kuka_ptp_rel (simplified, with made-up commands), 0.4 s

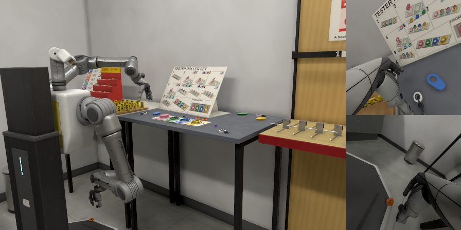R joints 6 19 -71 103 23 -51 -10, 268 68 344, -11 1 -99, 17 99 -1, 14, tips 16 29 122, 18 72 124, 7 47 80, -11 43 71. L joints 114 37 -89 77 -95 72 -112, 674 -40 948, 0 0 -100, -100 0 0, 104, tips 9 10 133, 25 -112 135, 7 -113 135, -11 -113 131. Torso joints 493. Base. Camera -803 -1137 1196, 84 50 -19, 51 -86 -3

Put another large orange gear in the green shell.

R: PTP_REL {A1 -0.47, A2 -3.86, A3 -1.25, A4 -9.71, A5 -0.49, A6 6.15, A7 -1.87}
